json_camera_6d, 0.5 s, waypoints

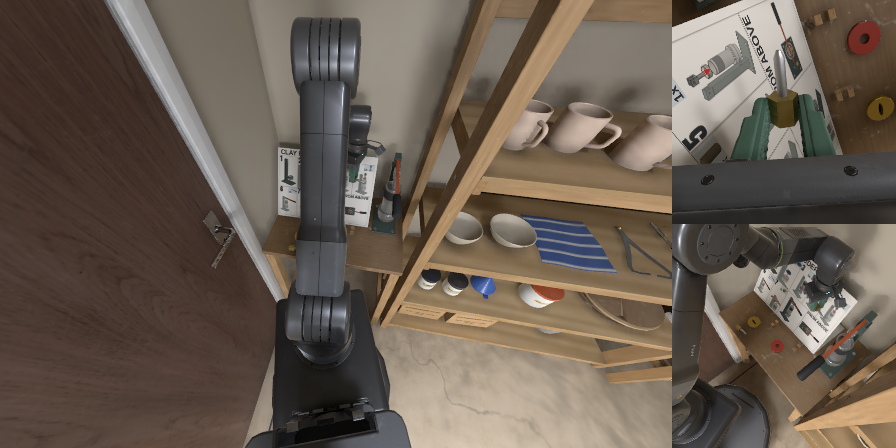R 68 -181 864, -2 65 76, -45 67 -59, 23. Camera 794, 0 -63 -78
{"arm": {"position": [0.068, -0.181, 0.864], "rotation": [0.894, 0.353, -0.276, -0.447, 0.670, -0.592], "gripper": 0.023}}

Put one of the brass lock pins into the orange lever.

{"arm": {"position": [0.155, -0.242, 0.840], "rotation": [0.977, 0.168, -0.132, -0.214, 0.753, -0.622], "gripper": 0.000}}
